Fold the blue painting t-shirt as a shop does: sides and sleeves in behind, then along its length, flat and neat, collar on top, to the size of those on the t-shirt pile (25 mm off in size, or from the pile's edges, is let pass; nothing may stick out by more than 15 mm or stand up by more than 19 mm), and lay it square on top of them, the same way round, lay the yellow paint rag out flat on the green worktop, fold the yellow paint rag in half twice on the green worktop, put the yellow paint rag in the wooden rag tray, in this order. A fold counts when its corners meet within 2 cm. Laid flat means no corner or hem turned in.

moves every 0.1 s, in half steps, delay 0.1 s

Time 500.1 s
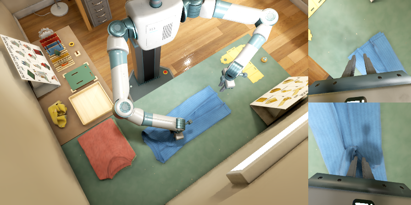C569 R539859325500600500528500404018e461759340 L620831402500600500509500400031e664737470

R496476501
R494450500
R488446484
R481462468
R475478455
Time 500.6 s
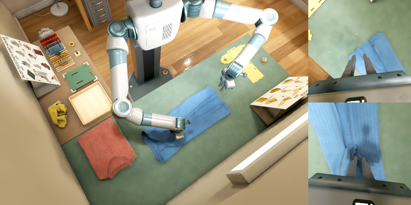C569 R538852323500600500528500404018e459755339 L620831402500600500509500400031e664737470

R475490452
R483510464
R491530481e514516503
R497546494
R499548499
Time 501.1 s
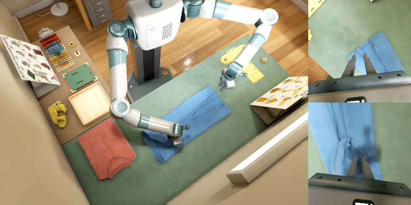C569 R535856316500600500528500404018e458756339 L620831402500600500509500400031e664737470

R499534501
R499512501
R499476501
R494446500
R479444498
